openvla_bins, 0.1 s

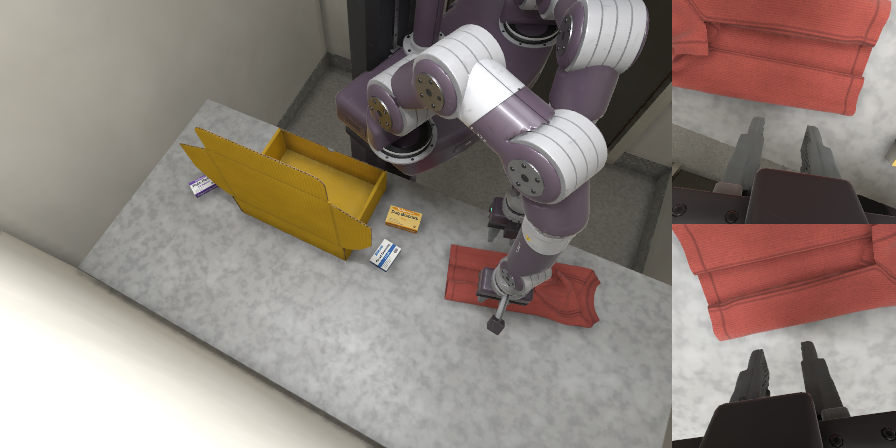R 337 157 940, 8 37 93, 97 19 -16, 32. L 374 28 981, 7 46 88, -97 -18 17, 36. Base. Camera 1047, -8 -41 -91

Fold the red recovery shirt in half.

116 128 136 126 127 128 87 117 129 135 130 128 128 98 128 128 128
